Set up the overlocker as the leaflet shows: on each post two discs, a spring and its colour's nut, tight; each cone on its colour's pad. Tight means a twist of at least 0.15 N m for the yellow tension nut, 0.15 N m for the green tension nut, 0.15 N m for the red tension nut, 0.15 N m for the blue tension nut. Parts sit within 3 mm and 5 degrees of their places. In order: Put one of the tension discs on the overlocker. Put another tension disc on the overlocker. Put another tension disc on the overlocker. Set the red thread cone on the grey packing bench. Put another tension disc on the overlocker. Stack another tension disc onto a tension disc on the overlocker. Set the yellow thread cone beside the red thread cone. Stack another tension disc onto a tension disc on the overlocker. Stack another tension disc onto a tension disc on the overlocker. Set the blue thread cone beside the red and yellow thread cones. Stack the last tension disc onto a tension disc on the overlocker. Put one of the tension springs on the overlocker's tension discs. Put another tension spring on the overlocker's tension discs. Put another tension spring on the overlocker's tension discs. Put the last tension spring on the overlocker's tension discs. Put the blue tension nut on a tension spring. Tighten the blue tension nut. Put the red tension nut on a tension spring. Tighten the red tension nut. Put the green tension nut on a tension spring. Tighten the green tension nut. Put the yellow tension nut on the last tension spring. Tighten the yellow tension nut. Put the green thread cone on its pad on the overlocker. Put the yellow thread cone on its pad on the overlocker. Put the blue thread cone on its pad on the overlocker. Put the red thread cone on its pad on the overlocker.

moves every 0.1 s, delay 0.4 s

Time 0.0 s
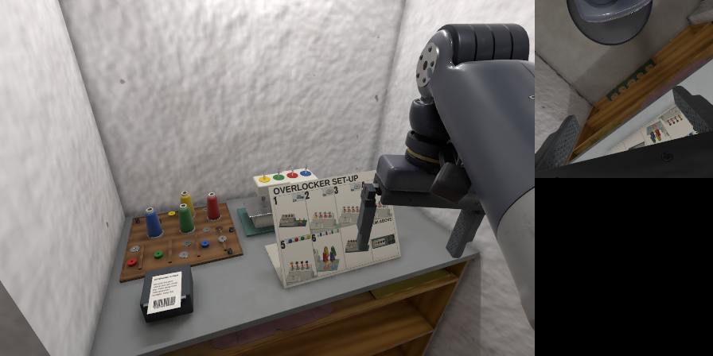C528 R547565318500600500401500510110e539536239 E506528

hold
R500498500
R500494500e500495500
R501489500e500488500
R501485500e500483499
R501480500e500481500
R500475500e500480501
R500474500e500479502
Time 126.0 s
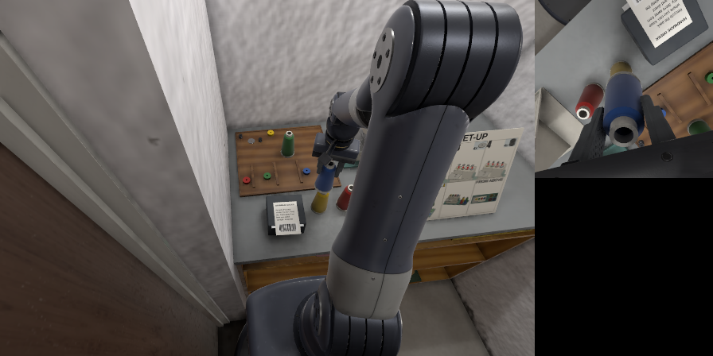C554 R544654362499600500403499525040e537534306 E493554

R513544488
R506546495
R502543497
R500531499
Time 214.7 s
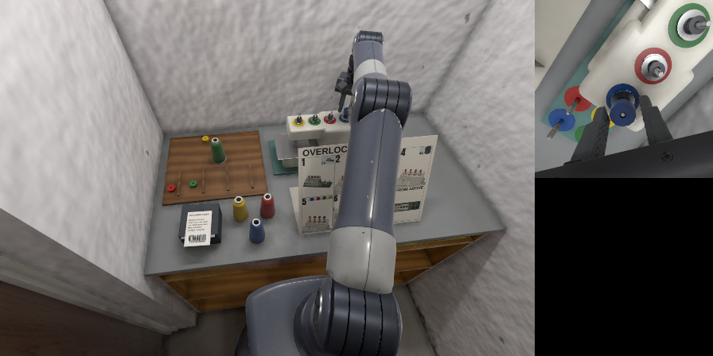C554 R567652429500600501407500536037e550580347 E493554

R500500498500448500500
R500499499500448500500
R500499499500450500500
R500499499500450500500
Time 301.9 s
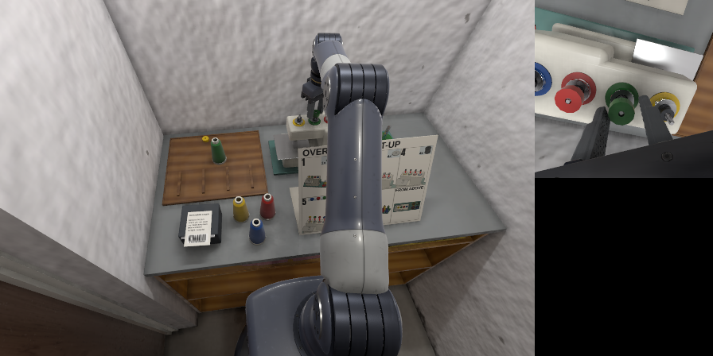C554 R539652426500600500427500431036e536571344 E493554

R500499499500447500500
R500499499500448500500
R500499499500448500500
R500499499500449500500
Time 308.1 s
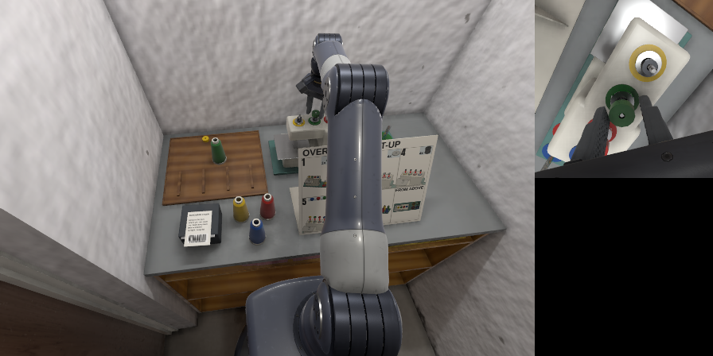C554 R539652426500600500412500547037e536571344 E493554

R500499499500449500500
R501499499500449500500
R501499499500449500500
R501499499500449500500
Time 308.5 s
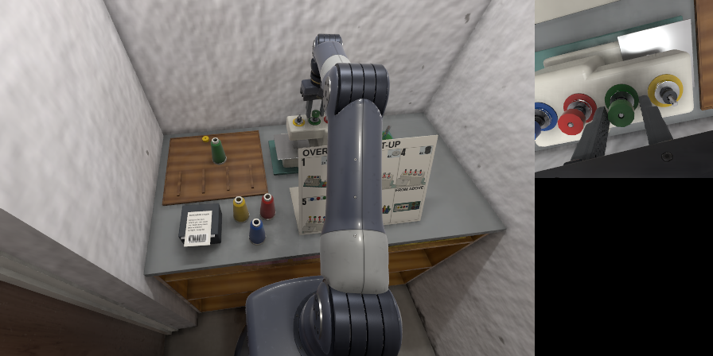C554 R539652426500600500404500471037e536571344 E493554

R500499499500449500500
R500499499500449500500
R500499499500449500500
R501499500500449500500
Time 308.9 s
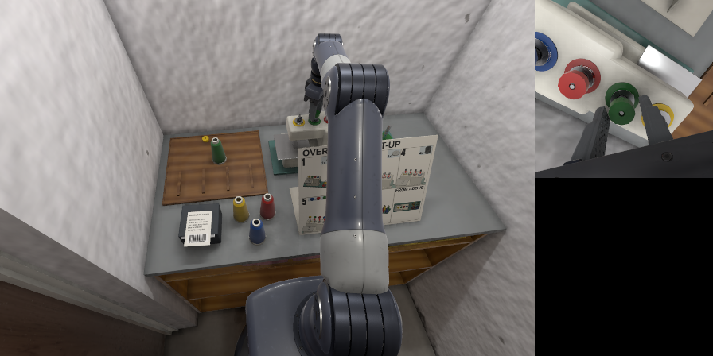C554 R539652426500600500451500413037e536571344 E493554

R501500500500449500500
R501500499500449500500
R500500498500452500477
R500499498501473500500
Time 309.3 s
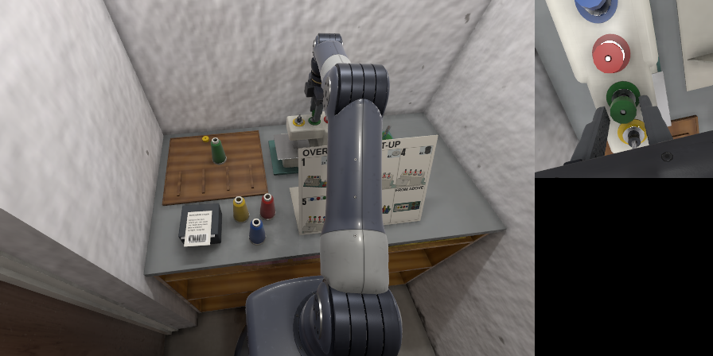C554 R539652426500600500527500404037e536571344 E493554

R500499499501497500500
R499499500500523500500
R498499500500542500500
R498499500500551500500
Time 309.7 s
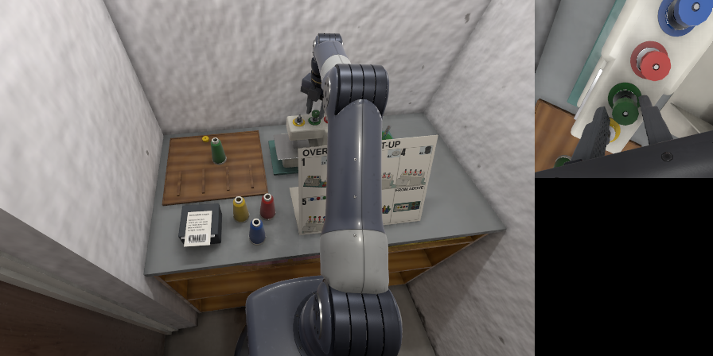C554 R539652426500600500586499448036e536571344 E493554

R499499500500553500500
R499499500501553500500
R499499499501553500500
R498499499500553500500
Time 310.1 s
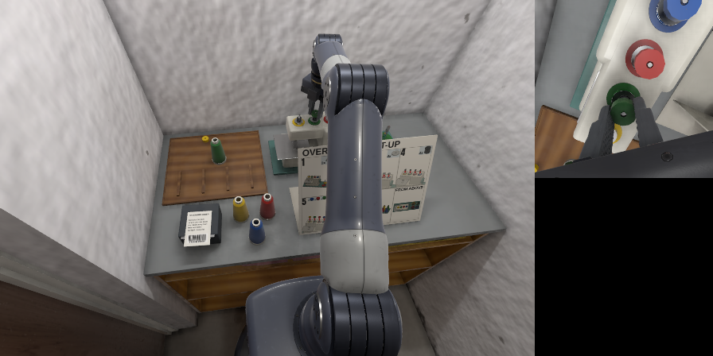C554 R539652426500600500570500428025e536571344 E493554

R498499499500552500500
R499499499500554500500
R499499499500554500500
R499499499500553500500
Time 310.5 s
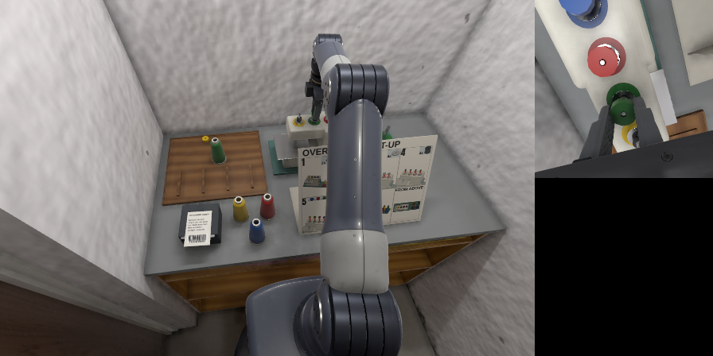C554 R539653426500600500488500401025e536571344 E493554

R499499499500553500500
R499499499500554500500
R499499499500553500500
R498499498500553500500
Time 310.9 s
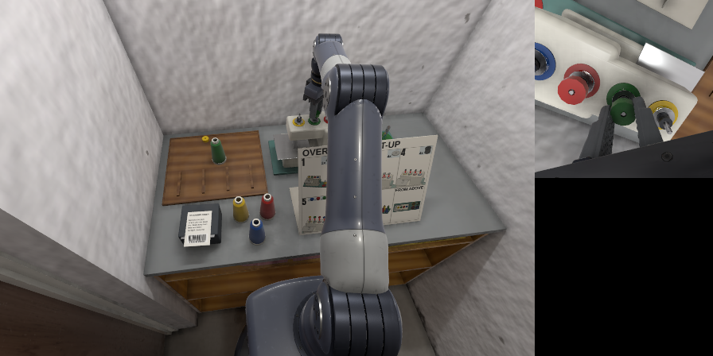C554 R539653426500600500427500431025e536571344 E493554

R498499498500554500500
R498499498500553500500
R498499498500553500500
R498499498500552500500
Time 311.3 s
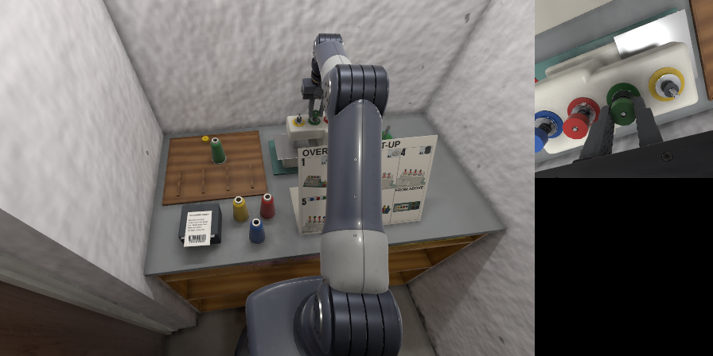C554 R539653426500600499400500503025e536572344 E493554

R497499498500552500500
R497499498500553500500
R497499499500553500500
R497499499500552500500
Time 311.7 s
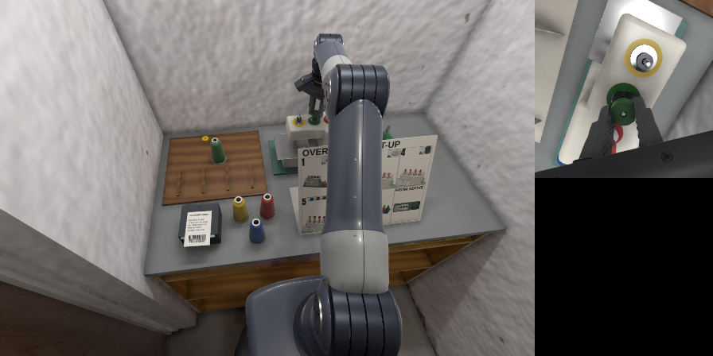C554 R539653426500600500433500574025e536571344 E493554

R497499499500553500500
R497499499500553500500
R497499499500553500500
R497499499500553500500
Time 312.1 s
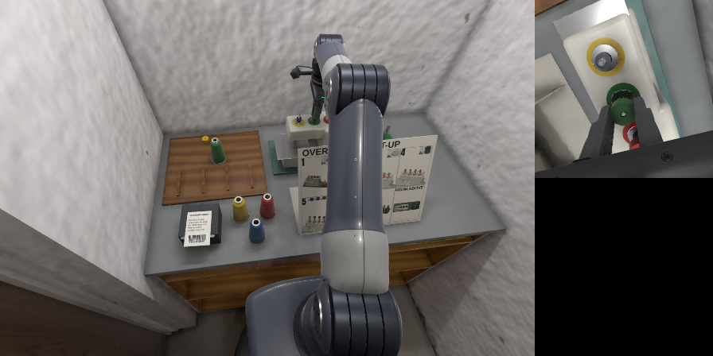C554 R539653426500600500505500600025e536571344 E493554

R497499500500549500500
R497499500500530500500
R497499500500511501500
hold
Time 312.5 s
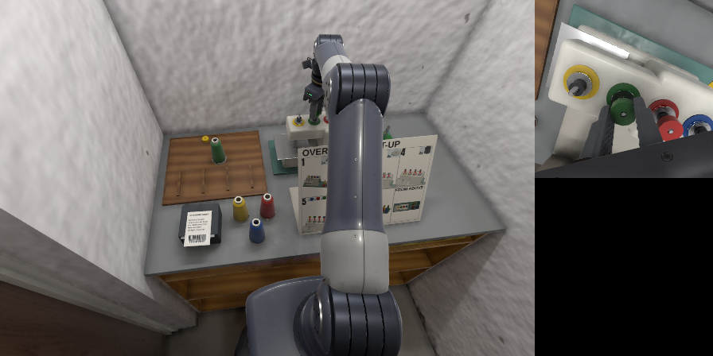C554 R539653426500600501575500566025e536571344 E493554

hold
R500499499500500500500
hold
hold
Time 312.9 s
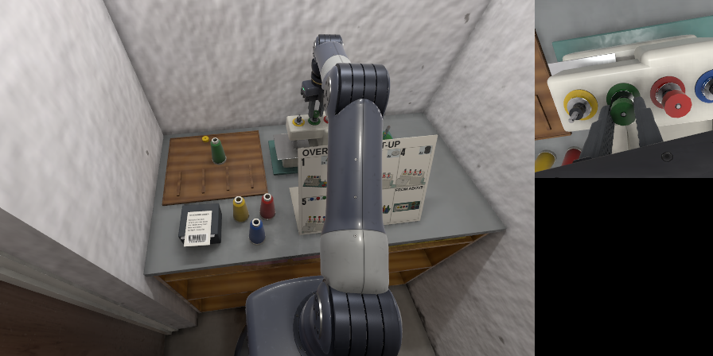C554 R539653426500600500597499526025e536571344 E493554

hold
R500499499
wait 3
R500499499500499500514
R499499500500494501512
R498499500500486501500
R499500499500470500500
R500499499500456500500
R500499499500450500500
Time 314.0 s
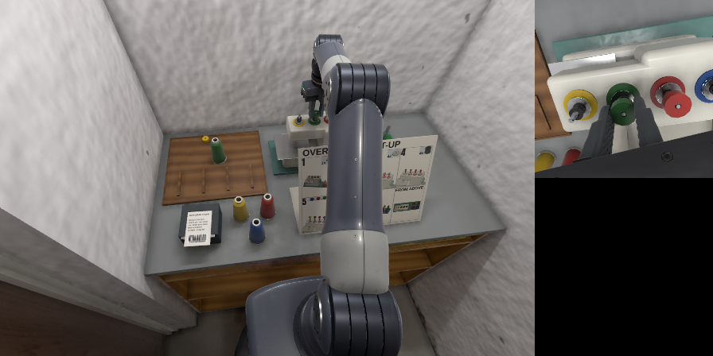C554 R539653426501600500596499527026e536571344 E493554

R501500499500449500500
R500500499500449500500
R500499499500449500500
R500499499500449500500
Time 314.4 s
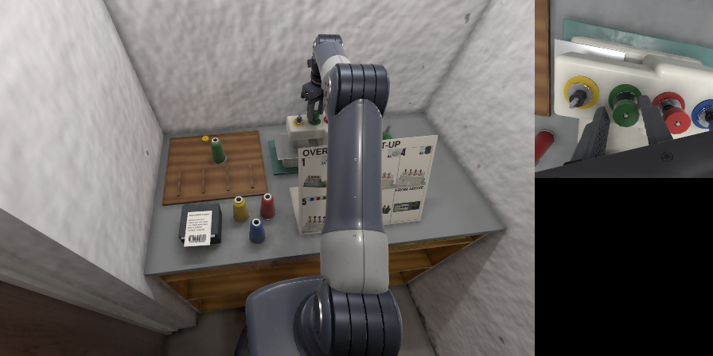C554 R539653426500600500577500564037e536571344 E493554

R501499499500449500500
R501499499500449500500
R500499499500449500500
R500499499500449500500
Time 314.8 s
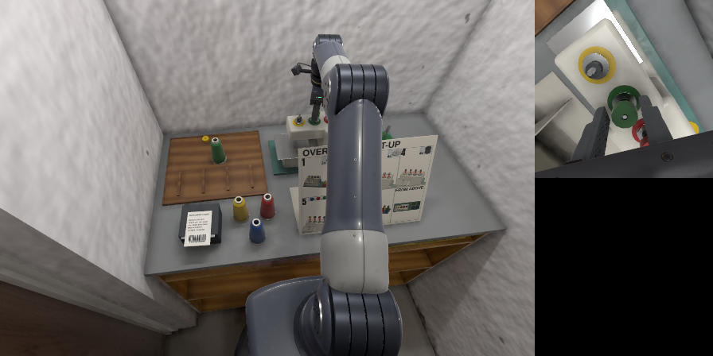C554 R539653426500600500509500600037e536571344 E493554

R500499499500449500500
R500499499500450500500
R500499499500449500500
R501499499500449500500
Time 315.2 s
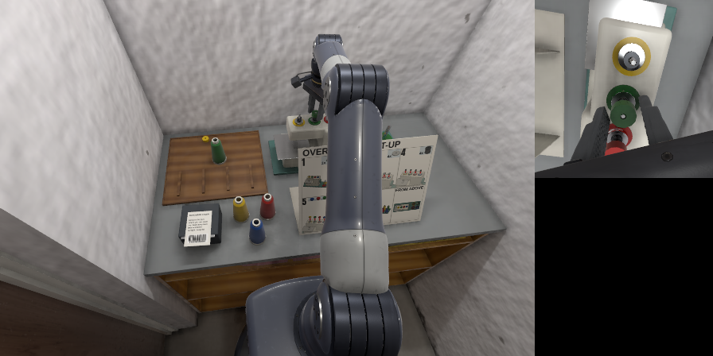C554 R539653426500600500437500578037e536571344 E493554

R501499499500449500500
R500499499500449500500
R500499499500450500500
R500499499500449500500
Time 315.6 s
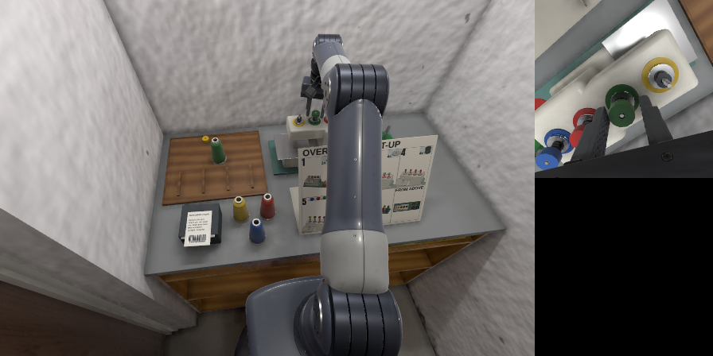C554 R539653426500600500401500511037e536571344 E493554

R500499499500449500500
R500499498500449500500
R500499498500449500500
R500499499500449500500
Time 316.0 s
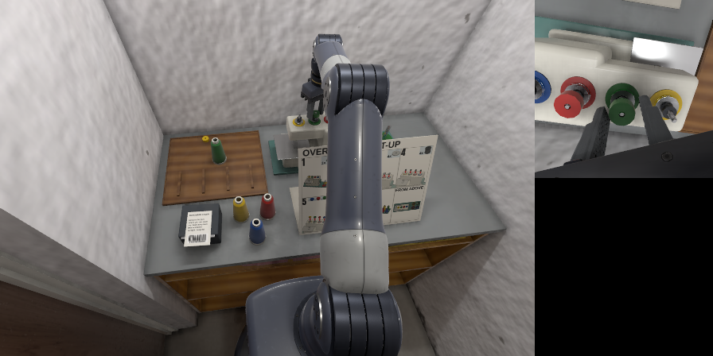C554 R539653426500600500421500438037e536571344 E493554

R500499500500449500500
R501500500500449500500
R501500499500449500500
R501500499500449500500
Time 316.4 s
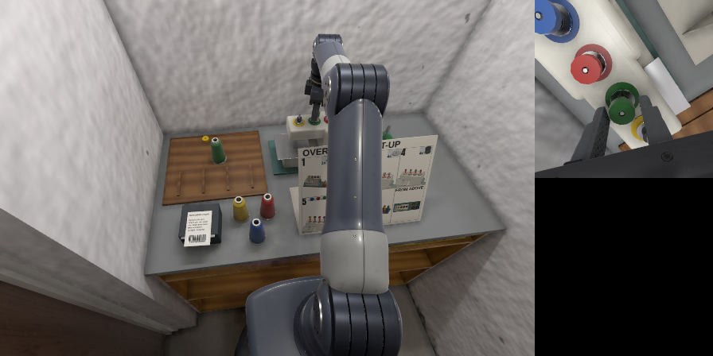C554 R539653425500600500487500401037e536571344 E493554

R500499499501453500477
R500499499501473500500
R500499499500497500500
R500499500500523500500
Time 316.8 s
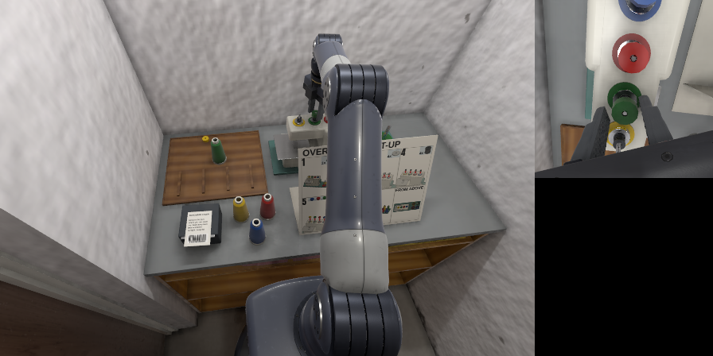C554 R539653426500600500561500421037e536571344 E493554

R499499500500543500500
R499500500500552500500
R499500500500553500500
R499500499501553500500
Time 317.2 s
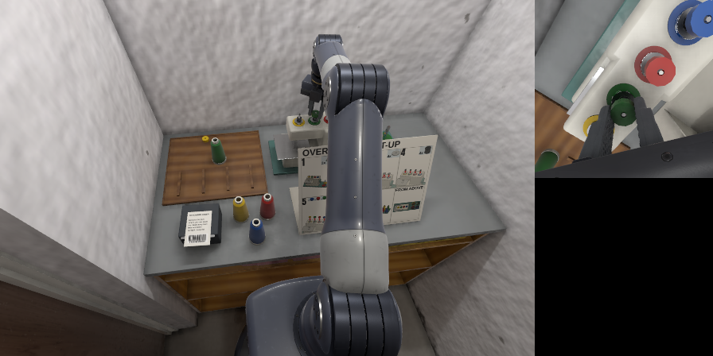C554 R539653426500600500588500452025e536571344 E493554

R499500499501553500500
R499500499500553500500
R499499499500553500500
R499499499500552500500
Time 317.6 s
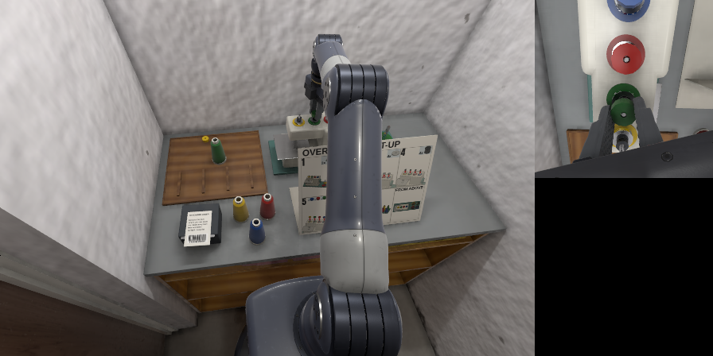C554 R539653426501600499536499407025e536571344 E493554

R498499498501553500500
R498499498501553500500
R498499498500552500500
R498500499500552500500
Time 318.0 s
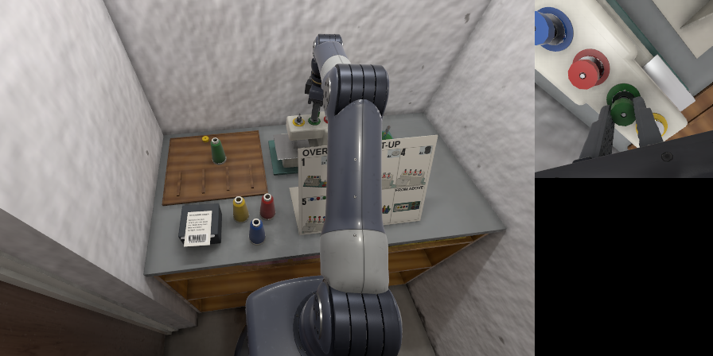C554 R539653426500600499458500409025e536571344 E493554

R499500499500553500500
R499500499500554500500
R499500498500553500500
R498500499500552500500
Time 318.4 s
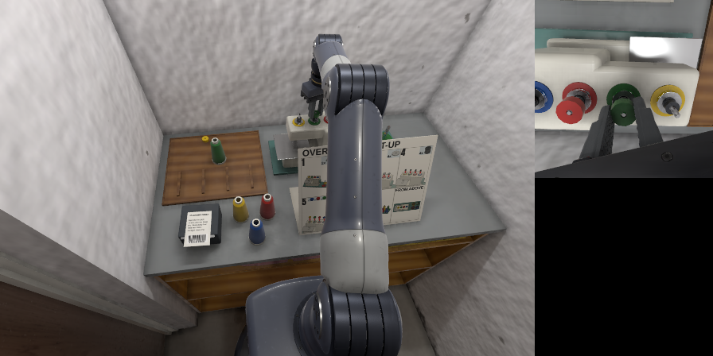C554 R539653426500600500406500466025e536571344 E493554

R498500499500553500500
R498500499500553500500
R498500499500553500500
R498500499500552500500
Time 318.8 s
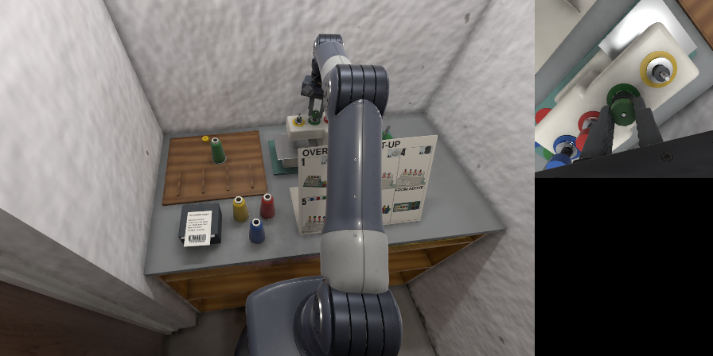C554 R539653426500600500410500543025e536572344 E493554

R498500499500553500500
R498500499500553500500
R498500499500553500500
R498500500500553500500
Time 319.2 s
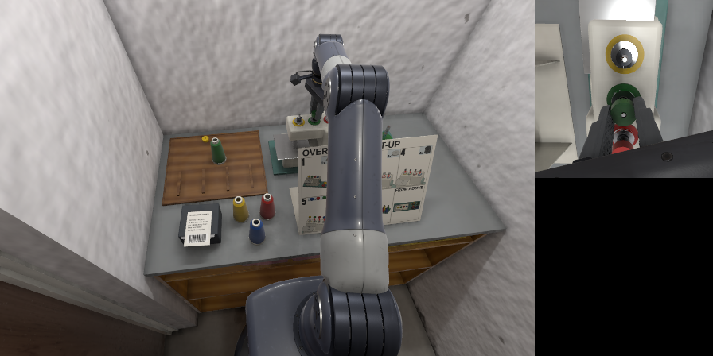C554 R539653426500600500476500597025e536571344 E493554

R498501500500553500500
R498500500500552500500
R498500500500550500500
R498500500500532500500
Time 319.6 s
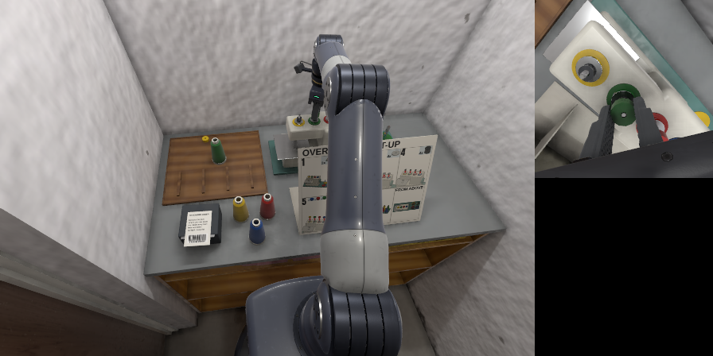C554 R539653426500600500543500590025e536571344 E493554

hold
hold
hold
R500499499500500500500
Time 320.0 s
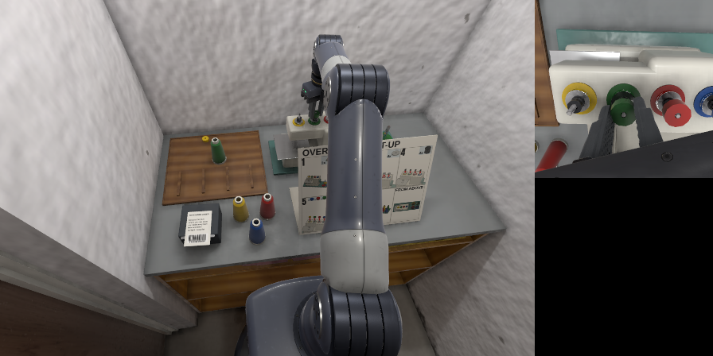C554 R539653426500600500594500535025e536571344 E493554

hold
hold
hold
R500499499500500500500
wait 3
R499499499500494501514
R498500500500486501512
R498500500500470500500
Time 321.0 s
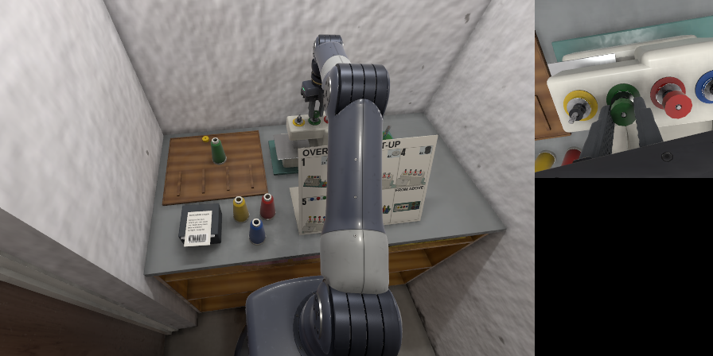C554 R539653426501600500596499526025e536571344 E493554

R499500499500456500500
R500499498500450500500
R501499498500450500500
R501499499500450500500
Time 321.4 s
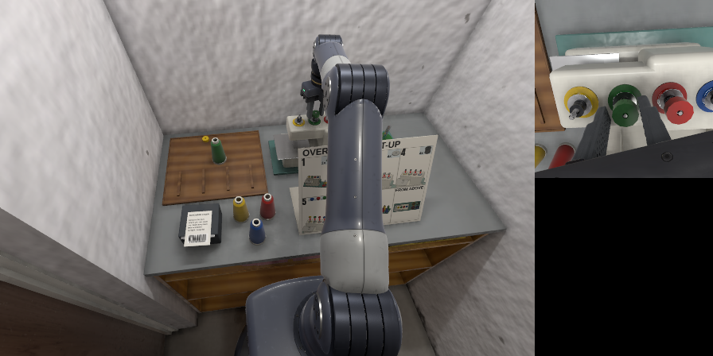C554 R539653426500600500591500541037e536571344 E493554

R500499499500449500500
R500499499500449500500
R500499499500450500500
R501500499500449500500
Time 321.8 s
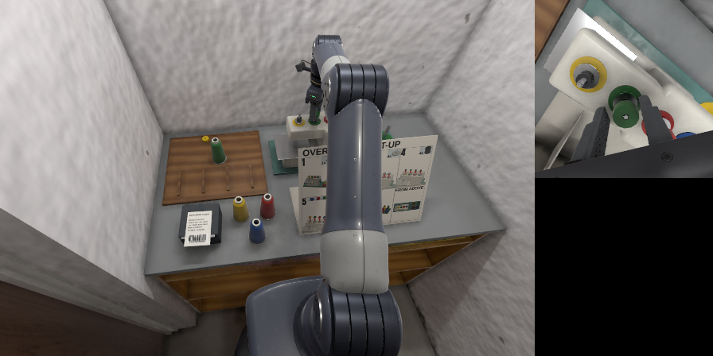C554 R539653426500600500538500593037e536571344 E493554

R501500499500449500500
R501499499499449500500
R500499499499449500500
R500499500500450500500
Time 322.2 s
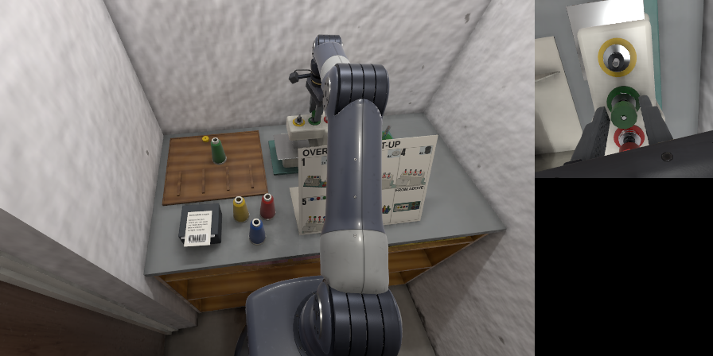C554 R539653426500600500463500593037e536571344 E493554

R500499499500450500500
R501499499500449500500
R501500499500448500500
R500500499500449500500
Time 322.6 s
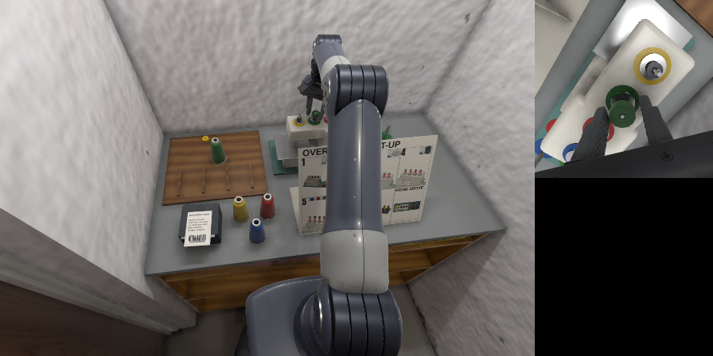C554 R539653426500600499408500540037e536572344 E493554

R500499499500449500500
R500499499500449500500
R500499499500449500500
R500499499500450500500
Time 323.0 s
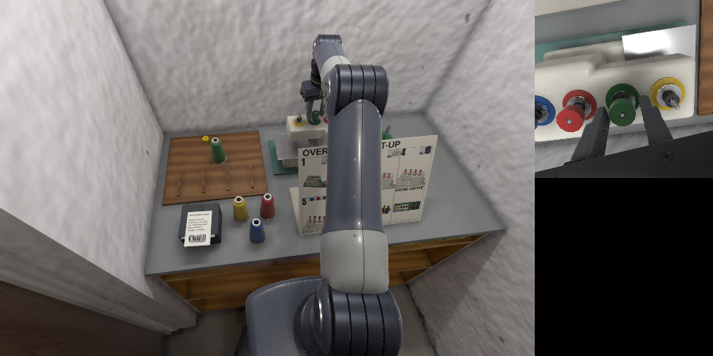C554 R539653426500600500407500464037e536572344 E493554

R500499499500450500500
R500499498500449500500
R500499498500452500477
R500499499500473500500
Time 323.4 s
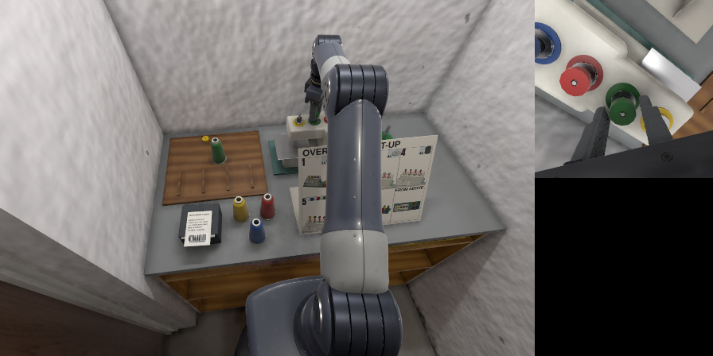C554 R539653426500600500459500409037e536571344 E493554

R500499500500498500500
R500499500500524500500
R501499500500544500500
R501500500500554500500
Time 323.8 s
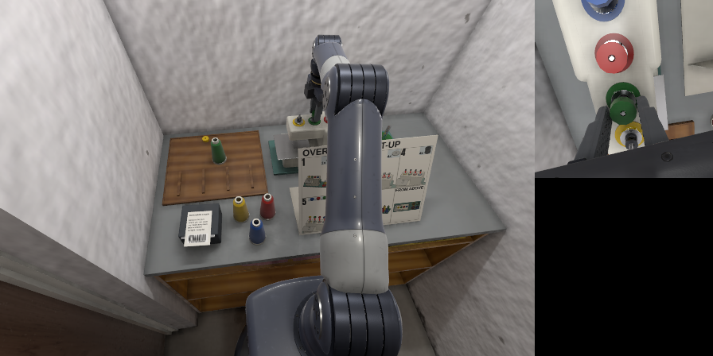C554 R539653426501600500528500404027e536571344 E493554

R501500499500556500500
R501500498500555500500
R501499498500554500500
R500499497500554500500
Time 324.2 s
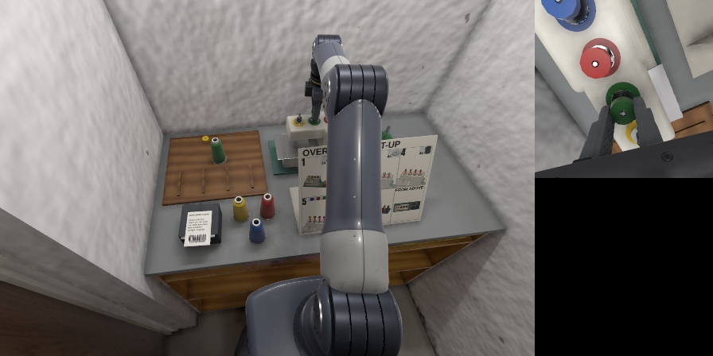C554 R539653426500600500485500401025e536571344 E493554

R500499497500554500500
R499499497500554500500
R499500496500555500500
R499500496500555500500
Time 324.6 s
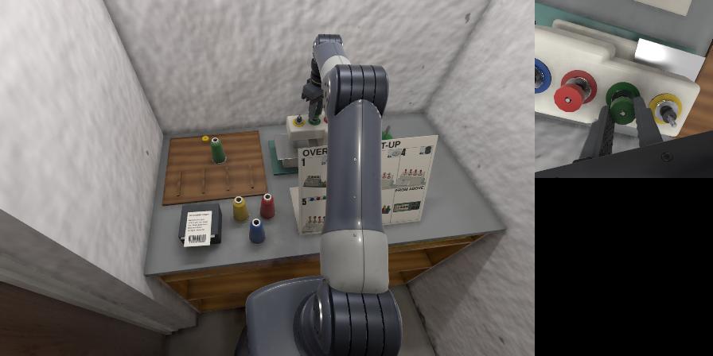C554 R539653426500600500417500445025e536572344 E493554

R498500496500554500500
R497500496499554500500
R497500497499555500500
R497500497499555500500
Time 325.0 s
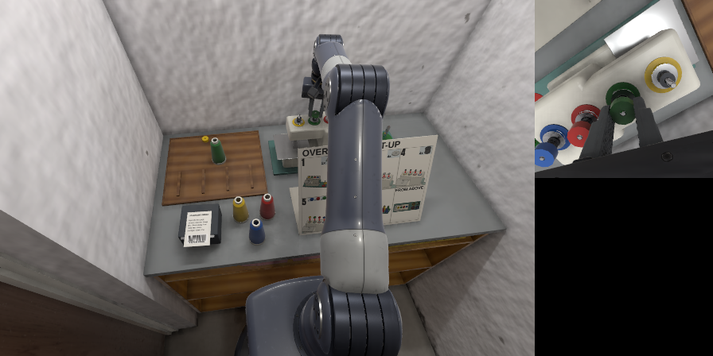C554 R539653426500600500403500525025e536572344 E493554

R496500498499550500500
R496500498500530500500
R496500498500511501500
hold
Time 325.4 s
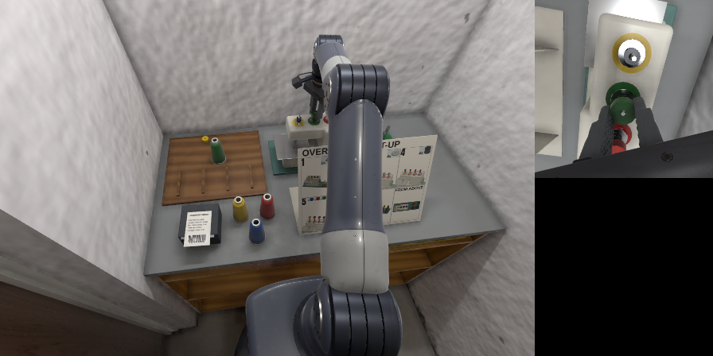C554 R539653426500600500453500588025e536571344 E493554

hold
R496500499500522501500
R496500499500540501500
R496500499500529501500
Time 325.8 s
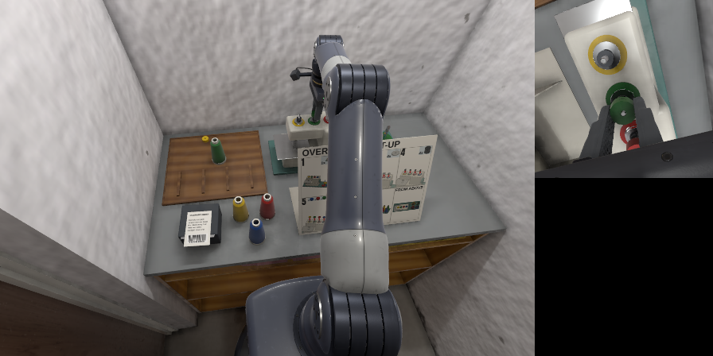C554 R539653426500600500490500599025e536571344 E493554

hold
R496500500500502501500
hold
hold
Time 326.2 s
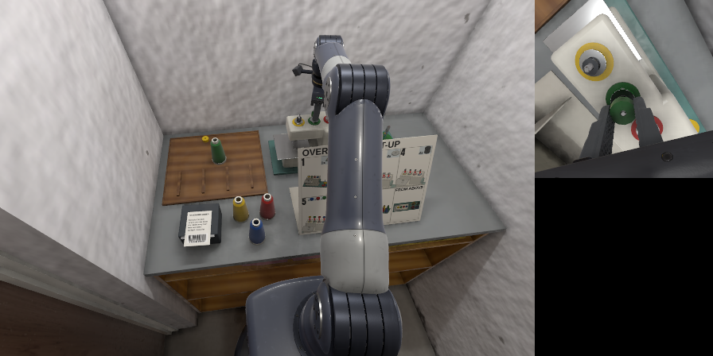C554 R540653426500600500527500596025e536571344 E493554

R496500500500511501500
R496499500500521501500
R496499500500516501500
hold
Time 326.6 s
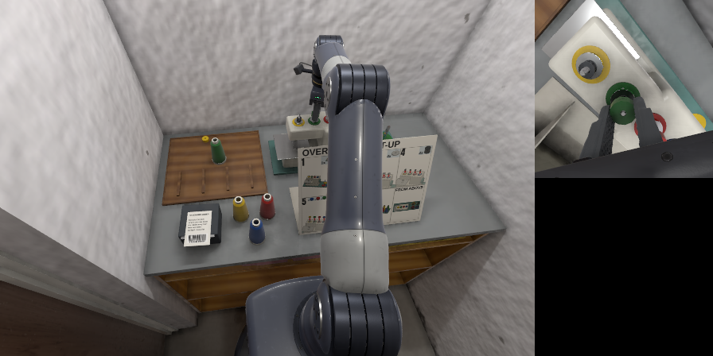C554 R540653426500600500529500596025e536571344 E493554

hold
R500499499500500500500
hold
hold
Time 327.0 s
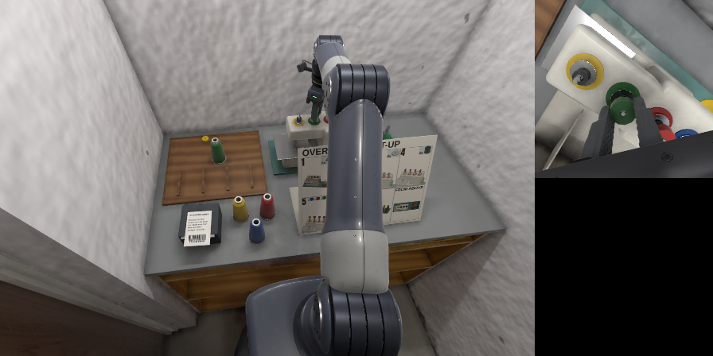C554 R539653426500600500548500588025e536571344 E493554

hold
R500499499
hold
hold
hold
R500499499500500500515
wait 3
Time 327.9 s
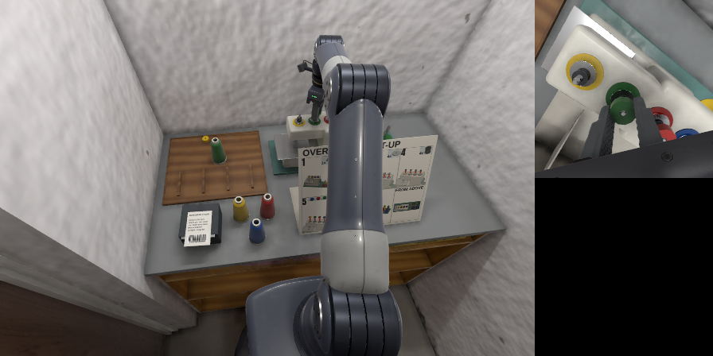C554 R540653425500600500549500587025e537571344 E493554

hold
R500495499
R498489500
R497486500
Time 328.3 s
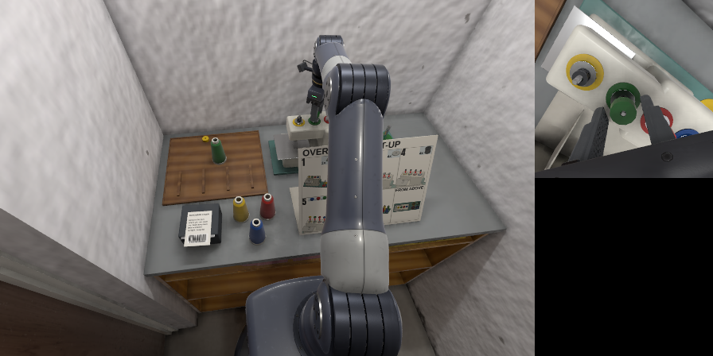C554 R540653425500600500549500587040e536571344 E493554

R498486499500500501500
R500490499
hold
R500499499
